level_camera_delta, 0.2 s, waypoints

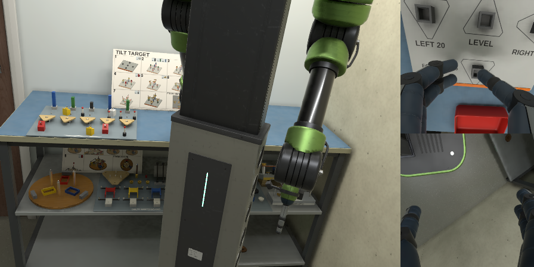R 396 751 1001, 7 98 19, 35 -21 91, 126, tips 0 -75 146, 12 74 147, -12 74 147. L 205 578 1630, 0 100 0, 99 0 15, 26, tips 0 22 145, 12 -21 146, -12 -21 146. Base. Camera 1509, 5 42 91, 99 -12 0

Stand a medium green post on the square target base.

R500500500500500500500i500500500m500500500 L500529499500500500501t500500500i500500500m500500500 B500500500
